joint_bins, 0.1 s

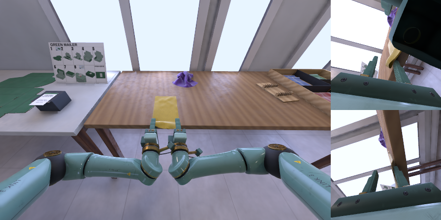R joints 72 22 -103 108 2 -114 53, 576 -55 31, 100 0 -4, -4 5 -100, 44. L joints 68 23 -98 108 -3 -110 47, 575 56 32, 100 0 -3, -3 -5 -100, 45. Torso joints 191. Base. Head 0 42. Camera 219 0 449, 74 0 -67, 0 -100 0

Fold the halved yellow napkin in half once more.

128 128 128 128 128 128 128 96 128 128 128 128 128 128 128 98 128 128 128 128 128 128
